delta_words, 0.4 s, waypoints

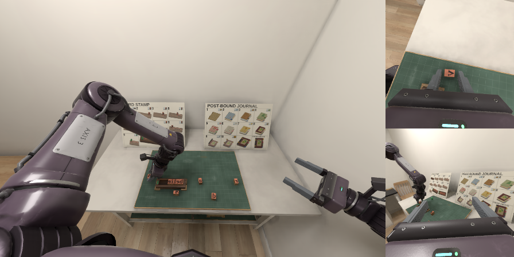R 348 399 238, -67 8 74, 75 5 66, 110. L -225 631 351, -54 84 -6, -12 0 99, 40. Base. Camera 1474, 0 66 76, 100 0 0

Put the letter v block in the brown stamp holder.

R right 0 tipaway 0 L down 3 tipaway 0 close 40 B500500500
